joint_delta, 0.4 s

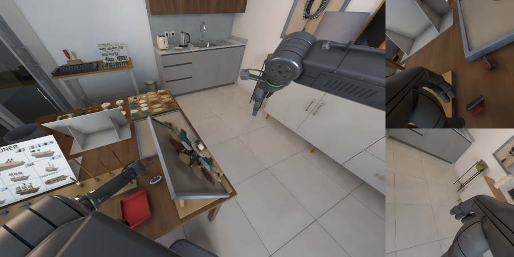R joints 112 25 -94 94 76 -81 71, 567 -40 1260, 0 0 -100, 100 0 0, 81, tips 13 -10 103, 18 89 104, 3 89 105, -11 90 102, -24 88 86. L joints -14 42 -10 95 0 -72 93, 364 463 791, 0 0 -100, -35 -93 0, 30, tips 12 -18 104, 19 -61 105, 5 -61 105, -9 -33 56, -18 -33 50. Torso joints 840. Base. Camera 130 31 1515, 67 26 -69, 35 -94 0

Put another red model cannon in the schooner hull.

R500500500501500500500500 L550463461408473567484501t500501500i500499500m500499500r500500500l500500500 B500500500
